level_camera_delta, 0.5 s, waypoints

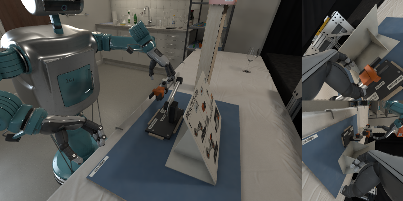R -167 347 287, 59 71 -38, 54 0 84, 55, tips 16 12 124, 21 82 125, 5 81 125. L 47 291 655, 4 100 9, -90 0 43, 67, tips 15 -6 124, 21 -88 125, 4 -88 126. Base. Camera 558, 1 53 85, 100 -1 0

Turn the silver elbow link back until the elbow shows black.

R500500500500500500501t500499500i500500500m500501500 L474471514500500500513t500508500i500492500m500492500 B500500500
